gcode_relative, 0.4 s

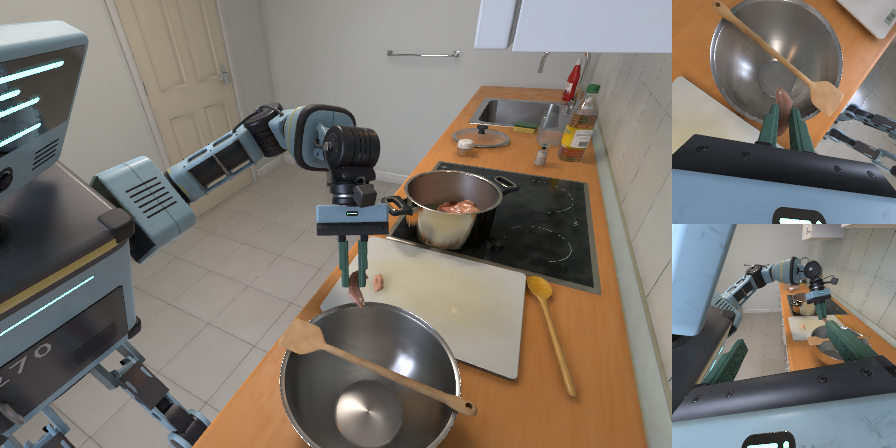R 356 -84 364, 6 99 -15, 98 -3 22, 110. L 565 278 200, 22 -45 -86, -90 -44 0, 16. Camera 753 -82 579, -43 71 -55, 88 48 -5

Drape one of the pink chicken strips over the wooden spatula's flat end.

T2 G91 G1 X-21.5 Y-39.1 Z-1.1 A0.0 B0.2 C-16.4 S15.3
